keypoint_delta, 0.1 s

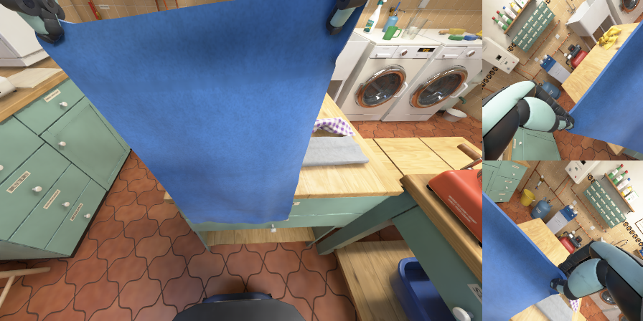R 73 21 167, -1 100 9, -13 -9 99, 0, tips 14 34 103, 18 47 105, 4 45 104. L -144 26 158, 1 100 9, -4 9 -100, 0, tips 11 -35 105, 15 -36 103, 6 -41 107. Base. Head -3 34. Camera 1243, 1 76 64, 100 -1 0

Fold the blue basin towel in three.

R501522507502499490502501490t501514494i499489495m500497498 L500522508497500490497502490t504479491i501507497m498509495 E500501
